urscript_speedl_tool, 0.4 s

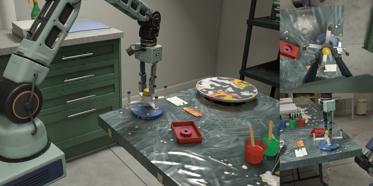R 35 479 1136, 0 100 0, -72 0 70, 32. Camera 592, 0 40 91, 100 -1 0

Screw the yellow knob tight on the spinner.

speedl(in_tool([0.000, 0.001, 0.001, 0.00, 0.00, 2.09]), a=5)
rq_move(255)
